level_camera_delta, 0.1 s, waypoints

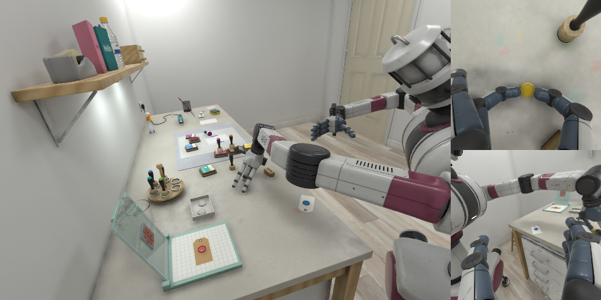R 411 380 839, -49 7 -87, -87 7 50, 126, tips 0 -75 145, 23 74 147, 0 74 147, -23 74 147. L 36 538 811, -34 93 10, 43 6 90, 18, tips 0 21 129, 23 -97 134, 0 -15 131, -23 -99 132. Camera 541, -5 43 90, 99 11 0

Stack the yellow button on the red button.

R500500500500500500500 L500500500500499500485t500497499i500507505m500505498r500506505
